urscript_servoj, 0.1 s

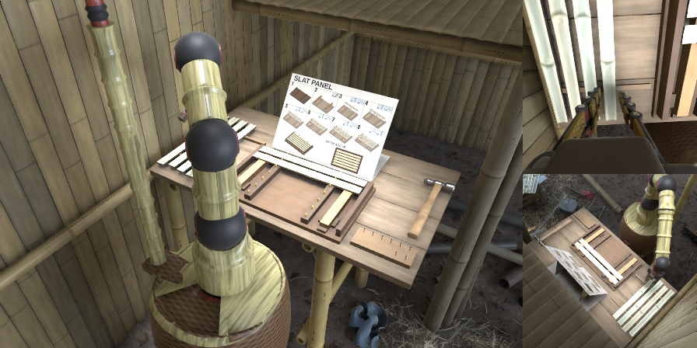R joints -45 1 46 79 0 55 45, 426 393 866, -1 -1 -100, -1 -100 1, 37. Torso joints 75. Base. Camera -522 -485 1713, 66 44 -61, 54 -84 -2
servoj([-0.7793, 0.0189, 0.7995, 1.3729, 0.0007, 0.9567, 0.7923])
rq_move(184)
set_torso([0.075])
set_base([0.000, 0.000, 0.0000])

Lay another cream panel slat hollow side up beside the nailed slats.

servoj([-0.7340, 0.1005, 0.7761, 1.3015, 0.0000, 0.9697, 0.7464])
set_base([0.000, 0.000, 0.0002])
